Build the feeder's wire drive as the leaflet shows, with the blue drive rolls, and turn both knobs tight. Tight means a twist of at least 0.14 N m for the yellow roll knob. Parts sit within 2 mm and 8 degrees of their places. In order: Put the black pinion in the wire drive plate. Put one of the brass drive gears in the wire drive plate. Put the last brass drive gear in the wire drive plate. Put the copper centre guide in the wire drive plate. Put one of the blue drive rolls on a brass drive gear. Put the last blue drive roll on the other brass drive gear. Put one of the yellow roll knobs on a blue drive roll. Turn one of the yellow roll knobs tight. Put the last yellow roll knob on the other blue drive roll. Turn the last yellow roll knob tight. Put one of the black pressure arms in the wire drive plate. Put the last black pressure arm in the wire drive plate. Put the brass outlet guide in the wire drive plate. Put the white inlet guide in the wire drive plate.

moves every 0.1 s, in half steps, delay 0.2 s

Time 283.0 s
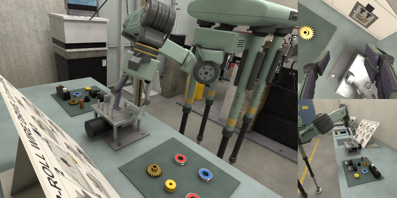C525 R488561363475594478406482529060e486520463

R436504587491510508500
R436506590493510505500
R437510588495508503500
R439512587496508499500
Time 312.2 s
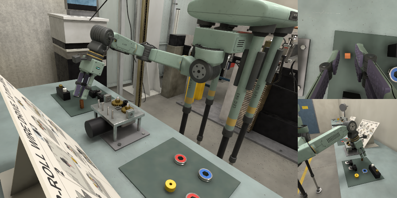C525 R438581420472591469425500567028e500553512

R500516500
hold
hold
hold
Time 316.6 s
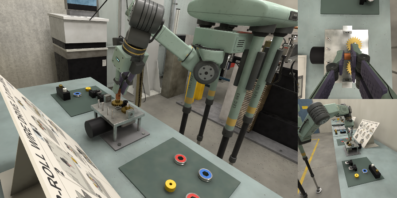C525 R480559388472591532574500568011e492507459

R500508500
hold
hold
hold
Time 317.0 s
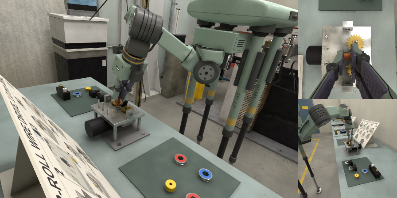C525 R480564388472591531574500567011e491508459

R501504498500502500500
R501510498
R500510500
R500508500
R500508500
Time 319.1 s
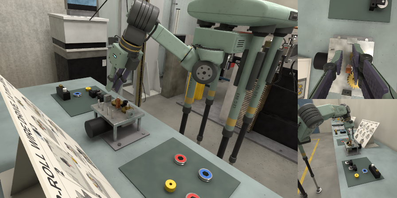C525 R472558395464592517564511576020e493509472

R444500555483472509500
R438504558487470510500
R433508564493470509500
R432512569498470506500
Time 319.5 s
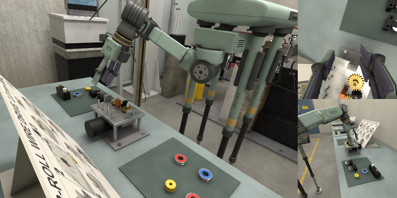C525 R460558407456590496545526585051e496518495

R430516572503470505500
R430520572511472506500
R431522570515472504500
R431522570516472502500
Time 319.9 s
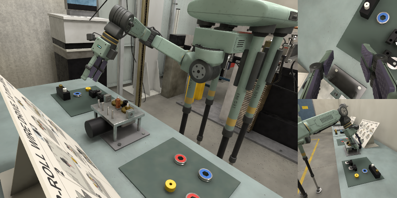C525 R445561423454588485523528593051e503531512

R435524569515474497500
R443524559514478488500
R457524545515482478500
R475520528515488471500
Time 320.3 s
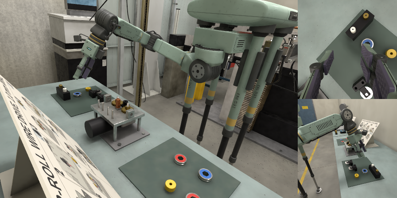C525 R430566438458590486504517598051e506537517

R486516517514494470500
R490516513514496470500
R489518514514494470500
R490524513511494470500
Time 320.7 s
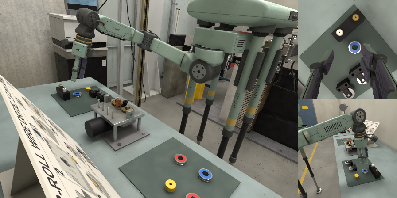C525 R425571444480598492498507600051e500536511

R494530511509496476500e477488461
R497534508506498489500e489488481
R498526503502500497500
hold
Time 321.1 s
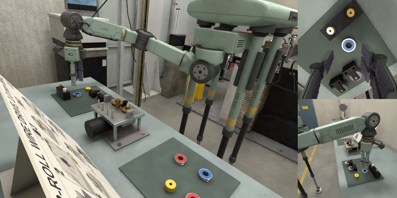C525 R423576446500600499495501600051e494534501

hold
hold
hold
hold
R500522500
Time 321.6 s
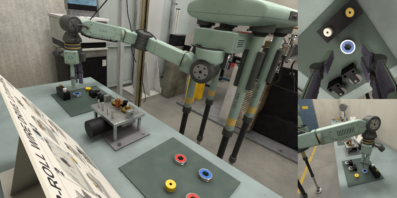C525 R423579447500600500495500600051e494534500

R502542501
R500550503500502500500
R502548501500502500492
R500538500
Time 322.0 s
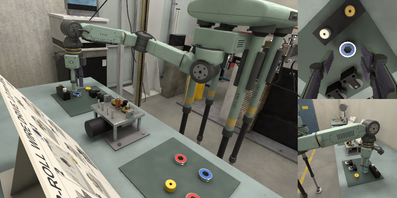C525 R423585447500600500495500600051e494536501

R500524500
R500510500
hold
R500500500
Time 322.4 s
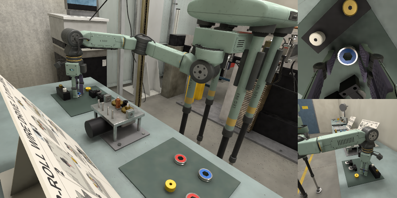C525 R423592447500600500496500600043e494540502

R500500500500500500479
hold
hold
hold
hold
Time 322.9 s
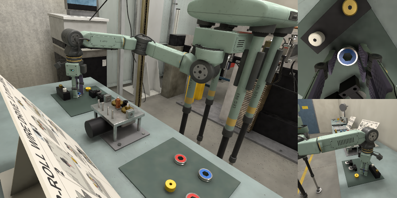C525 R423592447500600500496500600037e494540502

hold
R500490500
R500476500
R500456500
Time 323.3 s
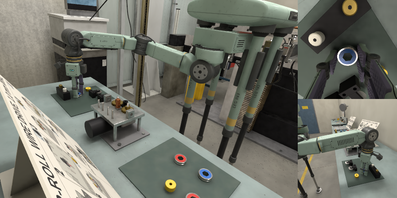C525 R423592447500600500496500600035e494540502

R501442498
R516436487500504500500
R539440464500510500500
R558450449501516498500
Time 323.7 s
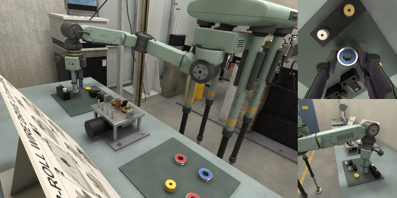C525 R423584447500600500496500600035e494536501

R565456441501518498500
R570460438500518500500
R571460436498518499500
R570460438500520497500
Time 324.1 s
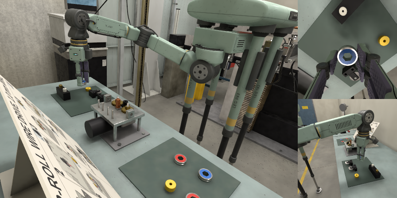C525 R434572437500600500507500600035e495528500

R572460435500520497500
R572466435500520500500
R574470433500520500500e497474475
R574478433498520499500
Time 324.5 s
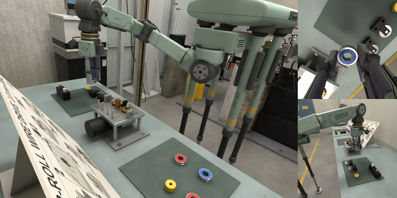C525 R450563423500600500521500598035e496521497

R574488433498520499500
R574496433498520499500
R570504438498518499500e480506464
R552514454498514499500e477522471
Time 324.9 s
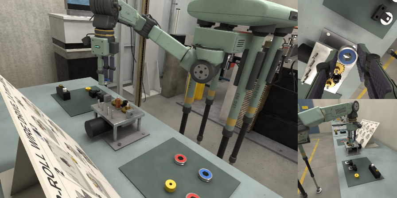C525 R466558408500600500536500593035e496515491

R528524474e485518483
R512522489501502498500
R502514497
R500508500
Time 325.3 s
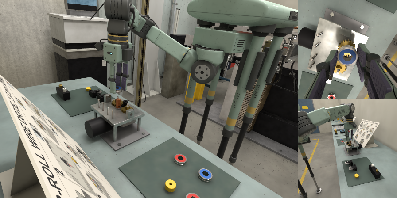C525 R477561398500600500545500589035e493517486

hold
hold
R500500500
hold
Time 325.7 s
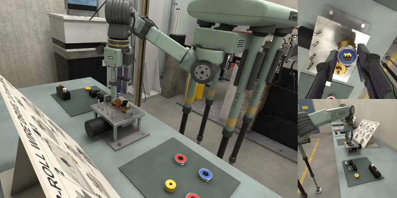C525 R478563398501600500545499589035e492517485

R500508500
R500520500500502500500
R498524499
R498518499
R500514500
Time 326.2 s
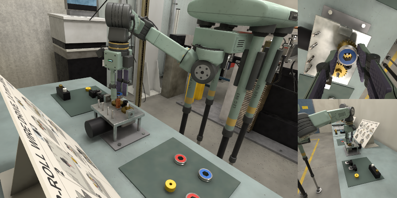C525 R478566398501600501546499589035e492518485

R500512500
R500512500
R500512500
R500510500
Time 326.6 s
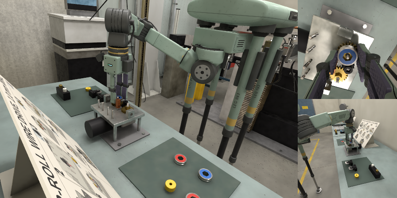C525 R477570397501600500546499589035e491519486

hold
hold
R500502500500500500510
R500502500500500500505
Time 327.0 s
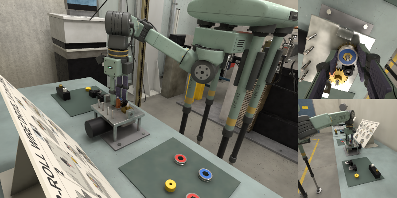C525 R477571397501600500546500589035e491520486

hold
hold
R500488500
R500464500
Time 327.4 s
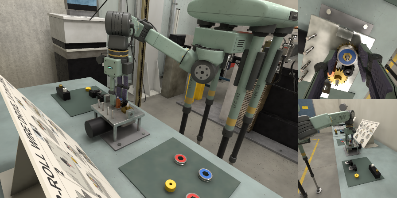C525 R478571398501600500546500589040e491520486

R508446493498496503500
R522444479492492507500
R539458464487486513511
R554480451483480518500e489514488
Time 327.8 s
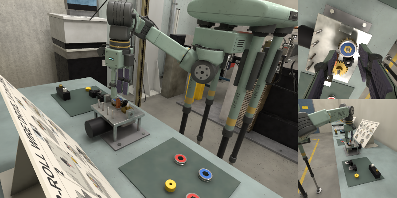C525 R479563396499600498544502590041e492517486

R561494443479478519500e477536484
R563498440478478518500e484522482
R565498441479476519500e492504478
R569500440481474521500e490502471
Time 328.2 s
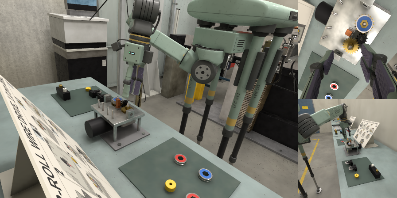C525 R491558385487598484529519594052e491519483

R572506435482474519500e477520448
R575514432486474517500e475520432
R577522429492472517500e487496420
R579528430497472513500e488502403
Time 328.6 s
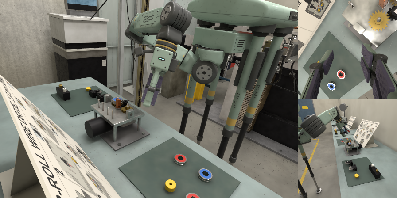C525 R506559371477592468507535594052e488520475

R578534434501474511500e488518390
R578540434505476509500e499510386
R576542433509476507500
R577540436513474506500
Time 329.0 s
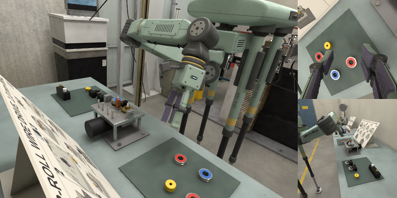C525 R523566356475589462484535592052e485522454

R564536446517478498500
R550532460524484489500
R532526477529488482500
R522522485531492481500
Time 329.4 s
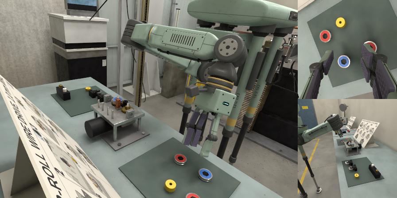C525 R539575343480593469468523592052e489521430

R518522487531494481500
R517526488529494482500
R513532490521496486500
R509536495512498492500
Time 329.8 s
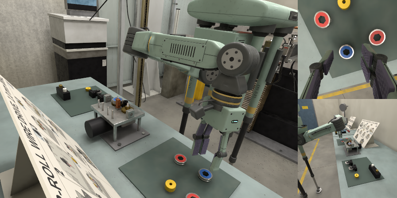C525 R544580339495599492464506593052e492526417

R504528498505498497500
R500514500
hold
hold
